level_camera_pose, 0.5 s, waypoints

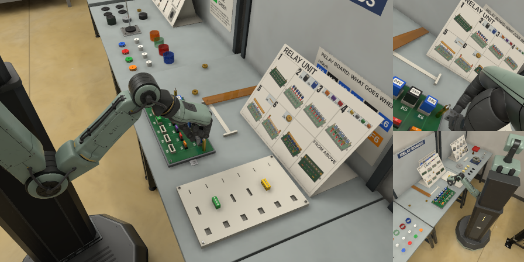R -4 679 661, 6 100 2, 96 -7 26, 0, tips 19 44 148, 21 70 150, 8 54 76, -13 52 68. Base. Camera 784, 0 71 71, 100 1 0
R499670415506600502596493526000t500500500i500500500m500500500r500500500 B500500500

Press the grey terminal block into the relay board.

R477672435505600501596495527000t503528488i506471487
